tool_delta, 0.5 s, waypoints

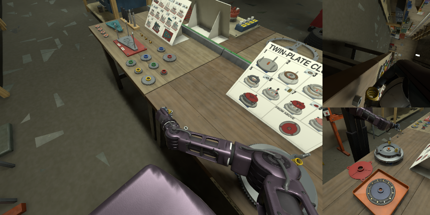R 30 542 344, 40 55 73, -87 -1 49, 10, tips 13 23 104, 13 53 105, 6 38 53, -8 34 48, -18 34 43. Base. Head 50 55. Camera 1429, 0 82 57, 100 0 0

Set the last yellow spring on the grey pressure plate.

R462486470500500500490t501514496i502487495m500500500r500500500l500500500 B500500500
